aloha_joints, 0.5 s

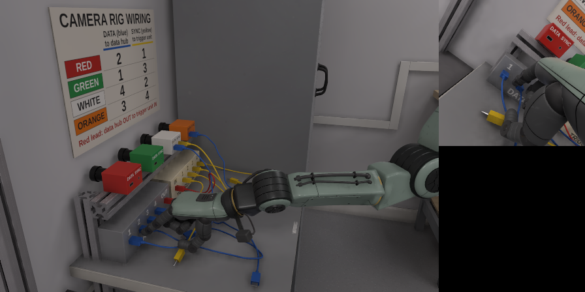R joints -47 25 70 -39 -42 44, 649 483 26, 41 13 -90, 85 29 43, 29, tips 23 41 128, 28 127 148, 8 52 87, -13 48 78. Torso joints 631. Camera 197 963 512, 53 -77 -36, -83 -56 0
[-0.816, 0.433, 1.220, -0.678, -0.740, 0.772, 0.26, 0.023, 0.041, 0.128, 0.028, 0.127, 0.148, 0.008, 0.052, 0.087, -0.013, 0.048, 0.078, 0.631]

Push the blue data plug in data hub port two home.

[-0.813, 0.438, 1.215, -0.678, -0.740, 0.774, 0.24, 0.022, 0.042, 0.128, 0.024, 0.123, 0.149, 0.008, 0.052, 0.087, -0.013, 0.048, 0.078, 0.631]
